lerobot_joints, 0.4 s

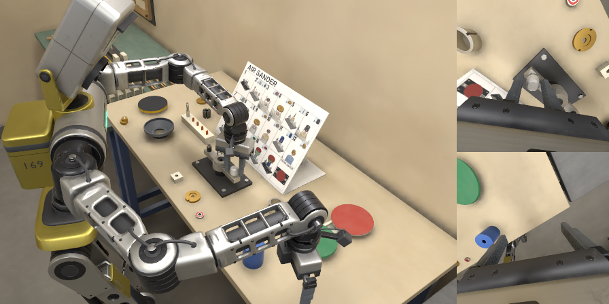R joints 85 63 -76 73 85 -98 9, 487 -452 161, 0 0 -100, 0 -100 0, 110. L joints 87 16 -95 84 88 -84 -60, 466 25 80, -1 0 -100, -79 61 0, 36. Torso joints 436. Base. Camera 220 -947 934, 18 77 -62, 97 -22 0
{"right_j1.pos": 84.9, "right_j2.pos": 62.9, "right_j3.pos": -76.2, "right_j4.pos": 72.9, "right_j5.pos": 85.0, "right_j6.pos": -98.3, "right_j7.pos": 9.5, "right_grip.pos": 100, "left_j1.pos": 86.7, "left_j2.pos": 15.8, "left_j3.pos": -95.1, "left_j4.pos": 83.5, "left_j5.pos": 87.9, "left_j6.pos": -83.6, "left_j7.pos": -59.9, "left_grip.pos": 33, "t1.pos": 435.9, "forward.pos": 0.0, "left.pos": 0.0, "turn_left.pos": 0.0}

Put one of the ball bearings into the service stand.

{"right_j1.pos": 84.9, "right_j2.pos": 62.9, "right_j3.pos": -76.2, "right_j4.pos": 72.9, "right_j5.pos": 85.0, "right_j6.pos": -98.3, "right_j7.pos": 9.5, "right_grip.pos": 100, "left_j1.pos": 88.5, "left_j2.pos": 16.0, "left_j3.pos": -93.7, "left_j4.pos": 84.1, "left_j5.pos": 89.3, "left_j6.pos": -85.7, "left_j7.pos": -59.3, "left_grip.pos": 42, "t1.pos": 435.9, "forward.pos": -0.2, "left.pos": 0.0, "turn_left.pos": 0.0}
